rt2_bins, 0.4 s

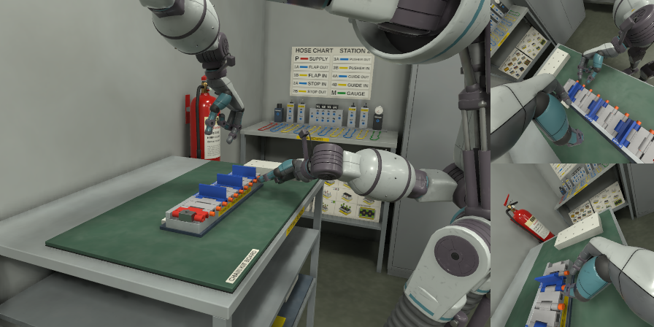R 525 95 64, 73 55 -42, 50 -84 -24, 13, tips 21 35 154, 23 82 155, 9 54 92. L 583 235 214, -5 40 -91, -13 90 41, 46, tips 21 -13 154, 21 -103 155, 8 -55 93. Base. Camera -384 861 424, 77 -58 -25, -59 -80 2

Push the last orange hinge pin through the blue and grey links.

0 109 106 143 128 129 129 185 128 117 128 127 138 128 128 128 128 128 128 128 128 128 128 157 128 128 128 128 128 128 128 128 128 128 128 128
